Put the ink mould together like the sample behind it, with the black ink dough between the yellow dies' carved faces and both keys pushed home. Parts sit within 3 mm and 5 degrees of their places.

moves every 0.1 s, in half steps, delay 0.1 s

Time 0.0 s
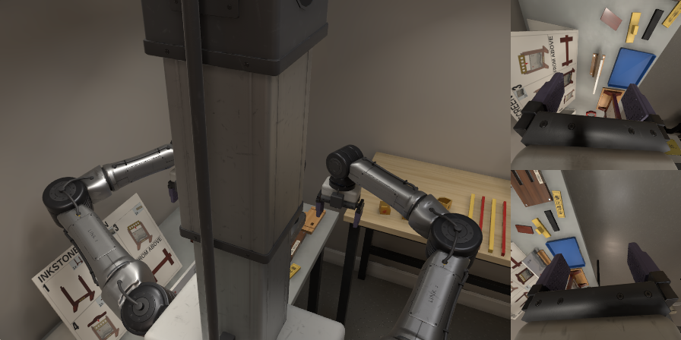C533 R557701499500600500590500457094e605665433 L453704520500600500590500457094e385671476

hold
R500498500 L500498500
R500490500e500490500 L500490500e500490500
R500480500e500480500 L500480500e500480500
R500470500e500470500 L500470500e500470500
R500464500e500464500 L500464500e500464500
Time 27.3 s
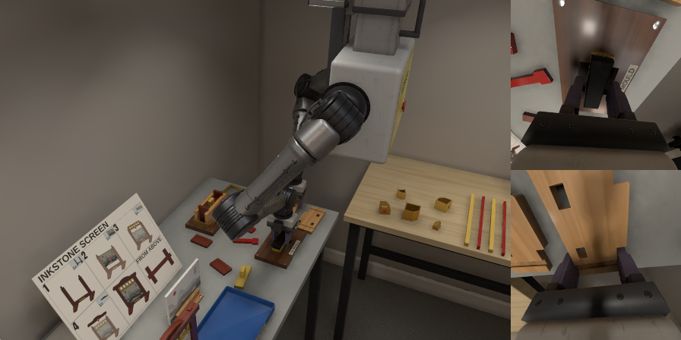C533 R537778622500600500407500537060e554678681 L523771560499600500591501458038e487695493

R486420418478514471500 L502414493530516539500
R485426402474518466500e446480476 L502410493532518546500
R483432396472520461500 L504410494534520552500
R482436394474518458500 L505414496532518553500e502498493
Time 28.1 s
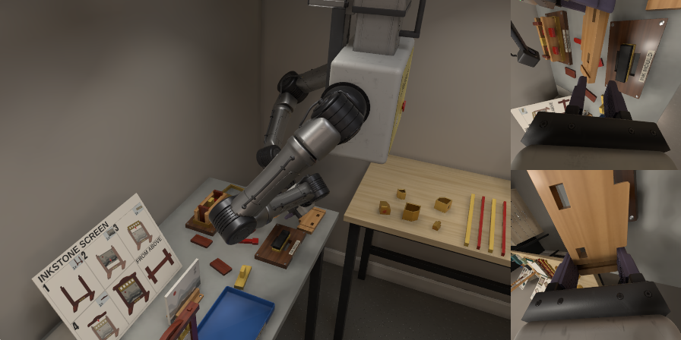C533 R530750585542584465431554547060e536674670 L524738559451577541561564453030e486693486

R491474446488508477500 L502494499505502509500e511508490
R494484468493506485500 L500498500
R498494486
hold
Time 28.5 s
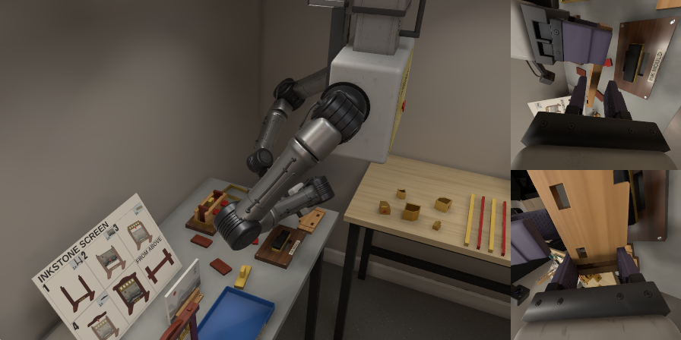C533 R528744573553572455445570546060e533678662 L525736558446571546554571455030e489695483

hold
hold
hold
L493506504
L487514511501500502500
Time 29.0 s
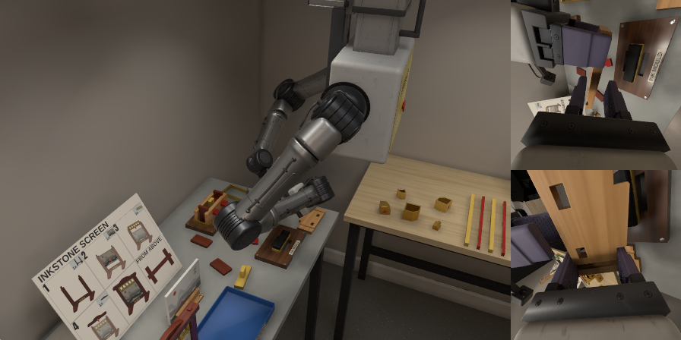C533 R528744572553571454446570546060e533678662 L525736558446571546554571455030e489695483

L482520514
L480524517
L483522514
L489516510500502500470
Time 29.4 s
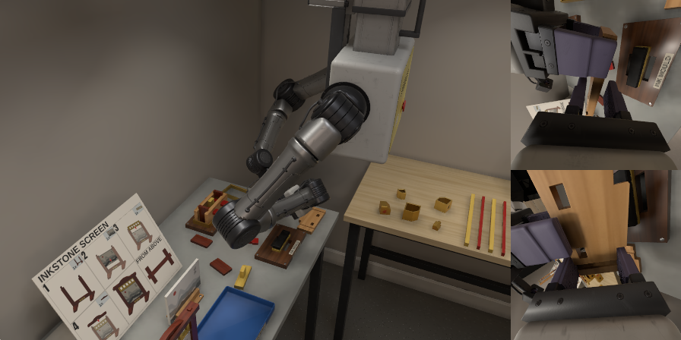C533 R528744572553571455446570546060e533678662 L521740561445570546554571455030e488694484

L495508504
hold
L500500500
hold
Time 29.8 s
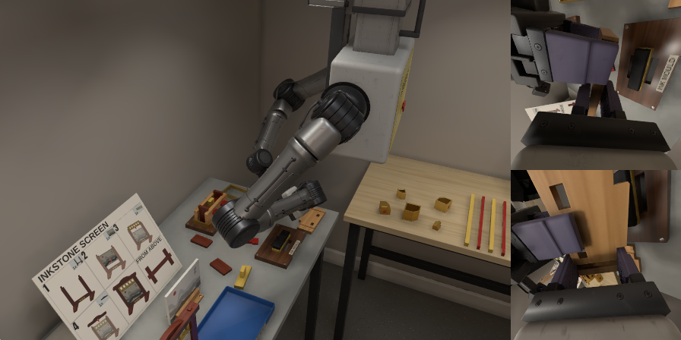C533 R528744572553571455446570546060e533678662 L520742562446570546553571454015e488694485

R500498500497500499500
R500498500499500498516
hold
hold
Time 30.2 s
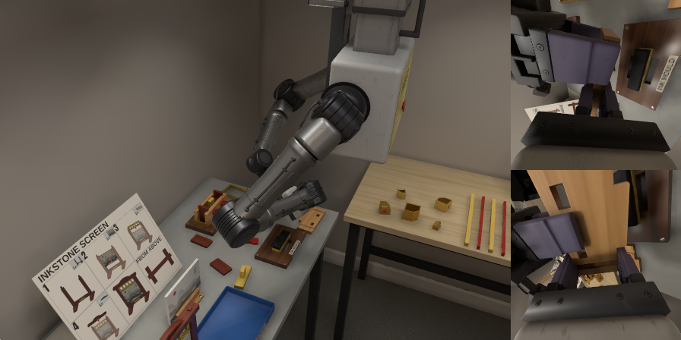C533 R528744572554571455446570546060e533678662 L520742562446570546553571455013e487694485

hold
hold
hold
R498500501 L500500500499498498500
R492490507 L502504499496498493500
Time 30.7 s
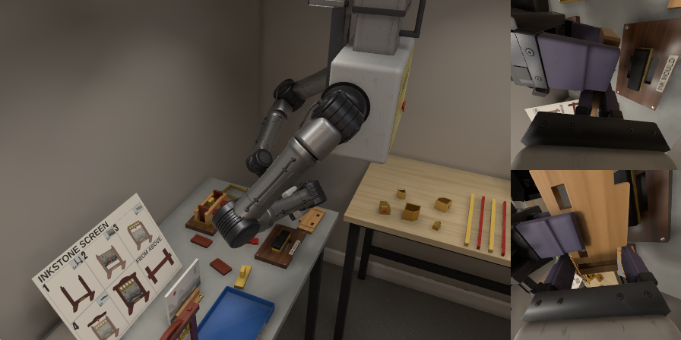C533 R528744572554571454446571546076e533678662 L520742562446570546553571454013e488694485

R486482515501500502500 L506510498491496486500
R488482527502498508500 L511522494484492471500e497498503
R502492539506498513503 L518532492477486457500e496496506
R526512555514494523500 L523538488471482449500e496498508
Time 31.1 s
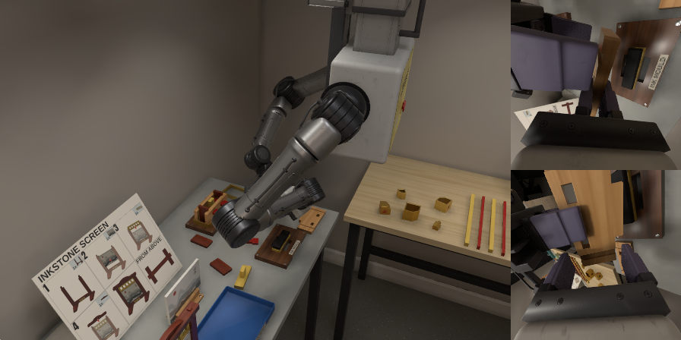C533 R526741575553572455444569546076e533676665 L521744562452579540562562452013e487694485

R549534566519492532500 L525540487465482446500
R566552567523490537500 L525540487464482449500
R572560567524490536500 L523538488468482454500
R574564564524488536500 L518534490474486464500
